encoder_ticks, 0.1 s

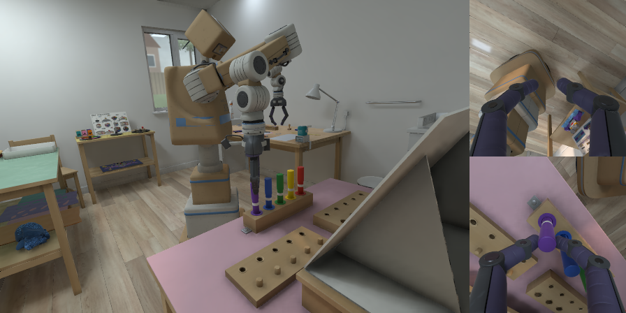R joints 113 9 100 131 66 7 49, 186 -506 121, 0 0 -100, 16 99 0, 13, tips 0 -16 146, 0 14 146. L joints 126 33 -121 104 -72 25 -47, 398 274 197, 0 0 -100, 91 -42 0, 23, tips 0 20 146, 0 -20 147. Torso joints 455. Base. Camera 139 -1101 364, -1 97 -25, 100 -1 -6
3333,2156,3191,3543,2800,2123,2605,13,0,-16,146,0,14,146,3486,2420,666,3236,1229,2330,1514,23,0,20,146,0,-20,147,455,0,0,2048

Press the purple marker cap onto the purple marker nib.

3330,2157,3195,3542,2799,2118,2606,0,0,-10,144,0,6,144,3486,2420,666,3235,1229,2330,1514,23,0,20,146,0,-20,147,455,0,0,2048
